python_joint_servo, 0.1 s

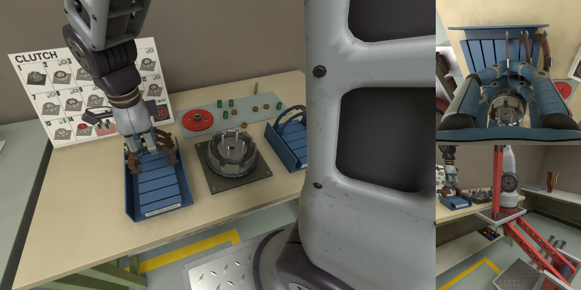R joints -33 13 122 0 44 33, 645 235 997, 0 0 -100, 100 0 0, 0, tips 19 -6 145, 18 6 146, -18 6 146, -18 -6 145. Torso joints 405. Base. Head -19 49. Camera 287 165 1373, 62 -21 -76, -32 -95 0
arm.servo_j([-0.577, 0.234, 2.129, 0.003, 0.776, 0.576])
arm.gripper.move(0.000)
arm.move_thumb(0.019, -0.006, 0.145)
arm.move_index(0.018, 0.006, 0.146)
arm.move_middle(-0.018, 0.006, 0.146)
arm.move_ring(-0.018, -0.006, 0.145)
torso.move(0.405)
base.move(0.000, 0.000, 0.000)
head.move(-0.331, 0.857)

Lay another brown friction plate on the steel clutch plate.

arm.servo_j([-0.570, 0.198, 2.094, 0.012, 0.851, 0.564])
arm.move_thumb(0.019, 0.026, 0.122)
arm.move_index(0.018, -0.039, 0.107)
arm.move_middle(-0.018, -0.039, 0.107)
arm.move_ring(-0.018, 0.037, 0.109)
